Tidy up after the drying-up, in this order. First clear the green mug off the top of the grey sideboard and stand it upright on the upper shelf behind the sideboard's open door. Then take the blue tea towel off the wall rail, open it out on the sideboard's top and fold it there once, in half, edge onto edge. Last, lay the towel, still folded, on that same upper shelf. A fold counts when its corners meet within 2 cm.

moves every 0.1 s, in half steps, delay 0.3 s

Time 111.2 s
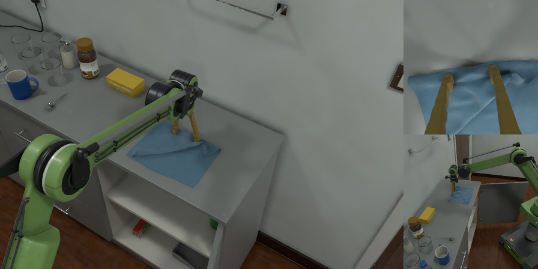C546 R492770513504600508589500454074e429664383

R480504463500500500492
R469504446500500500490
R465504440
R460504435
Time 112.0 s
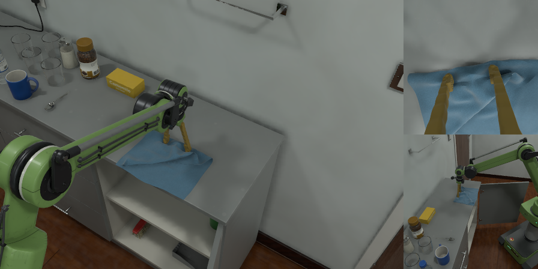C546 R483770498504600509589500454074e424655373

R463506436
R467506443
R474506455
R484506475
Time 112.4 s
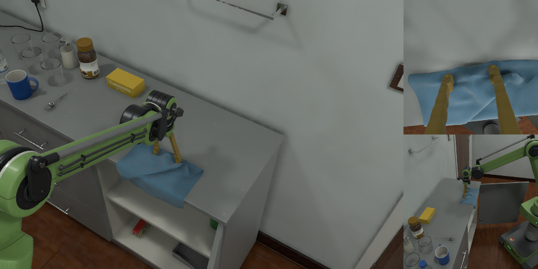C546 R475770485504600509589500453074e418648363

hold
hold
hold
R491506482
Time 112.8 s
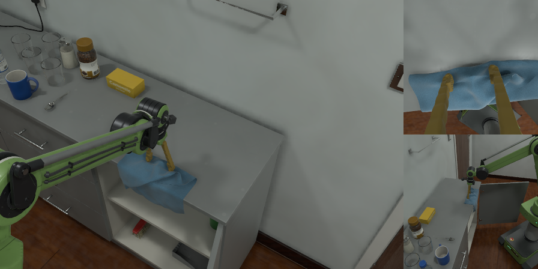C546 R470770478504600508589500453074e414644356

R482506467
R475506456
R474506455
R474506455
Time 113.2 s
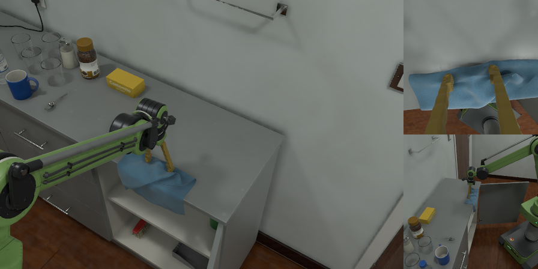C546 R469770476504600508589500453074e414643355

R478506462
R488506477
R495506489
hold
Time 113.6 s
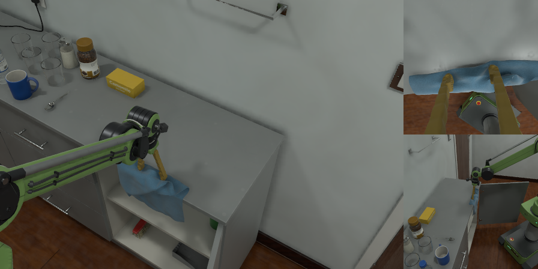C546 R464770468504600508589500453074e410640348

hold
hold
hold
hold
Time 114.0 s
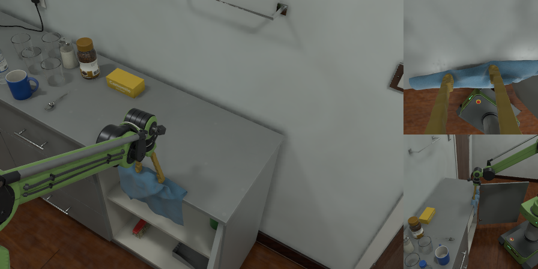C546 R463770466504600508589500453074e409639346

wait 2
R497506492500504500500
R493506485500508500500
R494506487500508500500
hold
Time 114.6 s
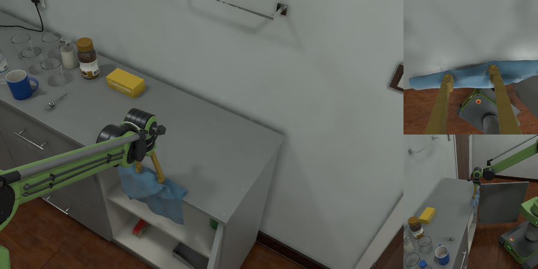C546 R463770466504600508589500453074e409639346

hold
hold
hold
hold
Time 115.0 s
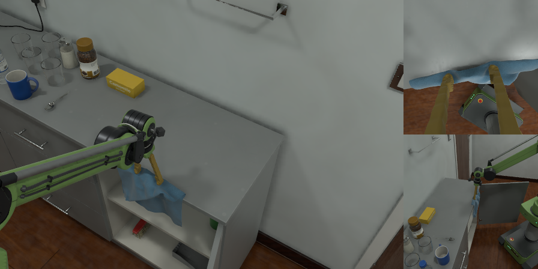C546 R462770464504600508586500450074e408639345

hold
hold
hold
hold
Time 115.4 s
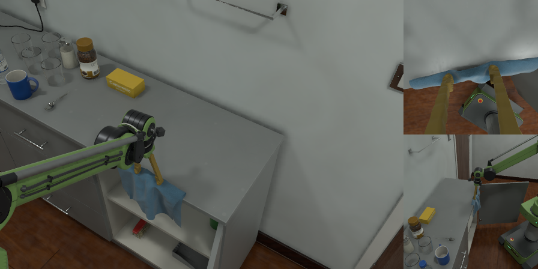C546 R462770464504600508586500450074e408639345

hold
hold
hold
hold
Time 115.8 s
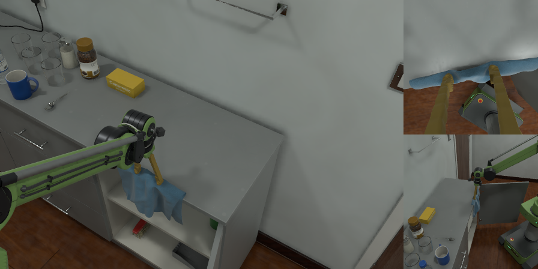C546 R462770464504600508586500450074e408639345

hold
hold
hold
hold
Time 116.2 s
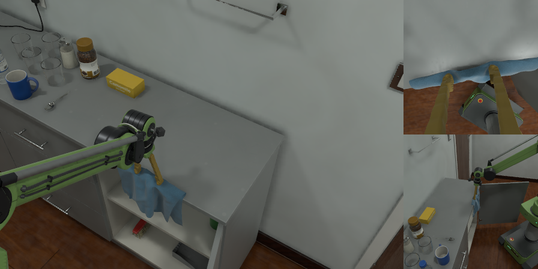C546 R462770464504600508586500450074e408639345

hold
hold
hold
hold
hold
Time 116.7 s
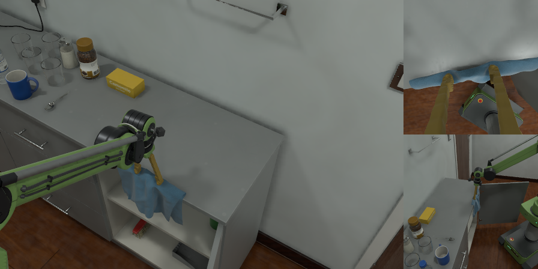C546 R462770464504600508586500450074e408639345

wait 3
R507506507
R514506519
R522506531
R524506535
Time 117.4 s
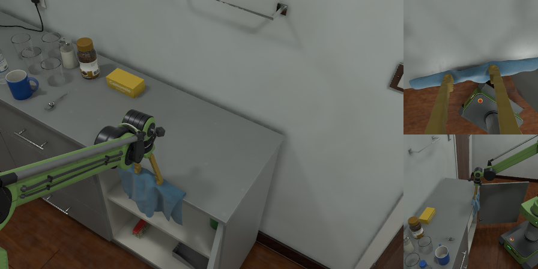C546 R462770464504600508586500450074e408639345

R525506536
R525506536
R525506536
R525506536
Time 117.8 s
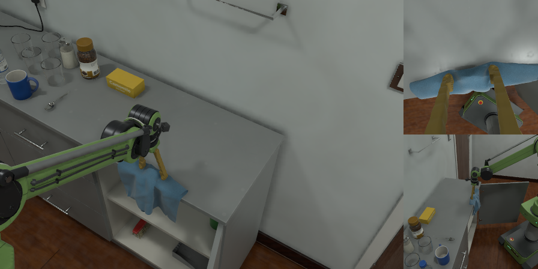C546 R466770470504600507586500450074e411641349

R525506536
R525504536
R522504531
R518506524
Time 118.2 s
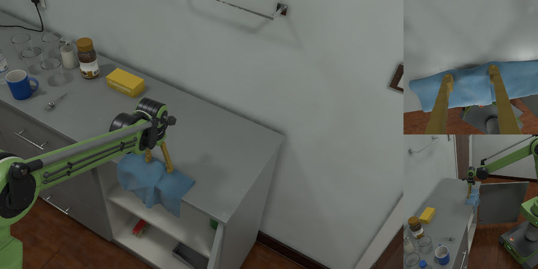C546 R470770478504600507586500450074e414644356

R511506514
hold
hold
hold
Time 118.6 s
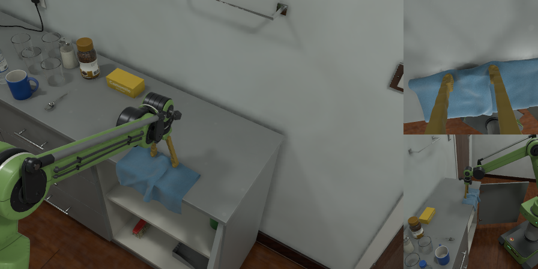C546 R474770484504600507586500450074e417646361

hold
hold
hold
hold
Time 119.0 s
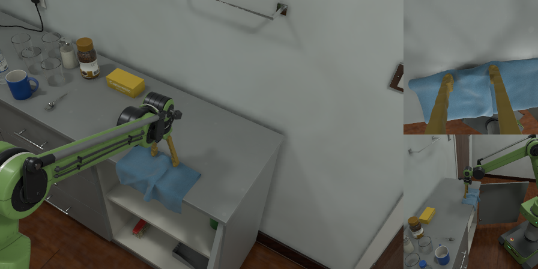C546 R474770484504600508586500450074e417647361

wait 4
R509504511502500499509
R518506524502500499518
R524506535
R527506540502500499500
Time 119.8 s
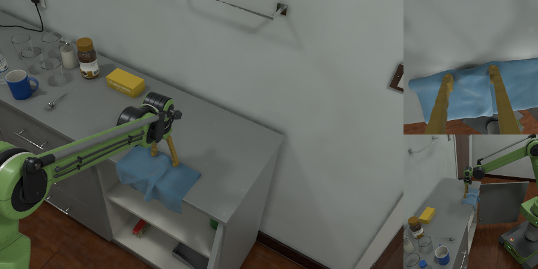C546 R474770484504600508586500450074e417647361

R528506541503500498500
R527504544
R527504544503500498500
R529504543
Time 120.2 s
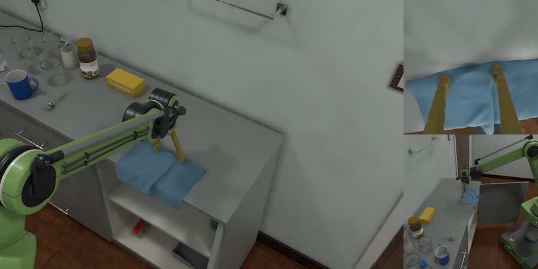C546 R478770491505600508586500450091e420650366

R529504543503500498500
R530504545503500498500
R527504544503500498500
R528504541503500498500
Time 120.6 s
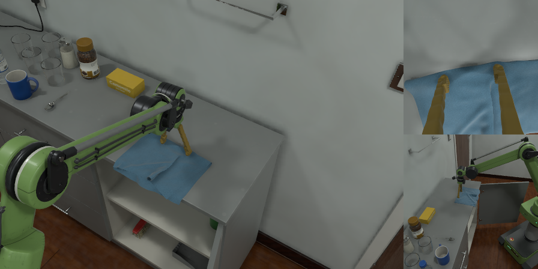C546 R484770499505599509586500450092e423654373

R524504535503500498500
R519504526
R510504515
R504500507
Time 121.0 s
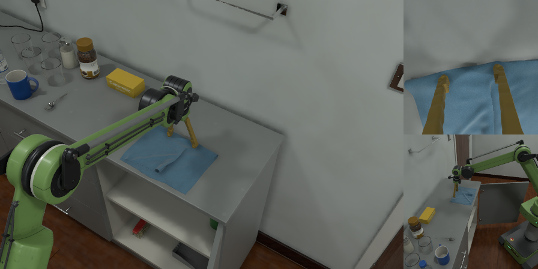C546 R489770508506599511586500450092e427660379

R503486501
R502466499502500499500
R497450492
R493446485500500500500
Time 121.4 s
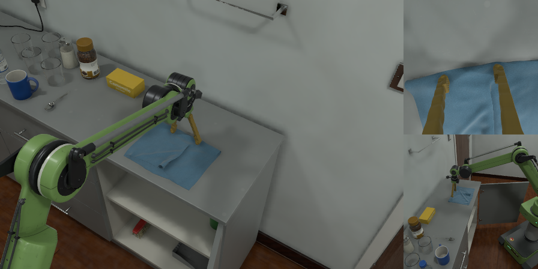C546 R492770512506599511586500450092e428662381

R484446463497500502500
R475446440493502504500
R467444424492502505500
R465446421490502506500
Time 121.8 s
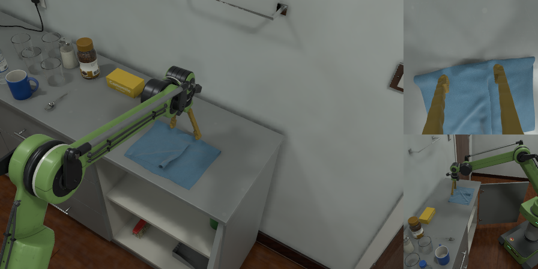C546 R491762511507599512586500450092e427659378

R464446419490502506500
R464450423490502506500
R471460438492502505500
R481472455
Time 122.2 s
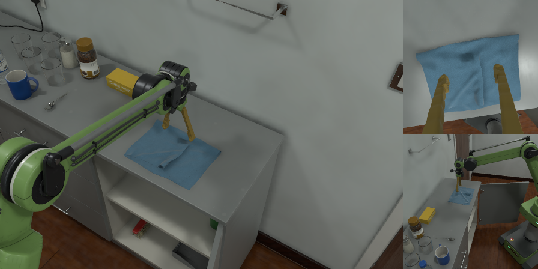C546 R485751497504600506586500449092e421651367

R491484475497500502500
hold
hold
hold
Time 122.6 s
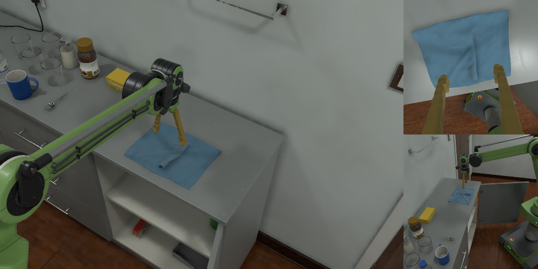C546 R478743484501600501585500447092e416645357

R499512494500500500491
R494528487500500500478
R491538482
R488540481500500500466
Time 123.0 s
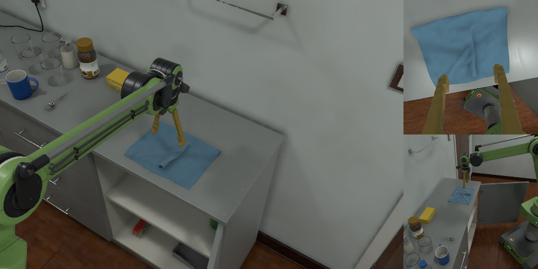C546 R478742483500600500585500448092e416644357

R488544481
R491544482498500501471
R492544484
R494542487
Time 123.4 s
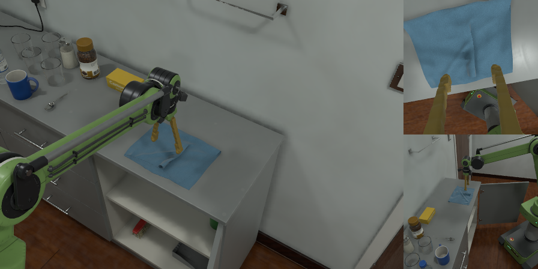C546 R476749480500600500585500448079e416644356

R496540490
R499538494
R498534497
R499528498
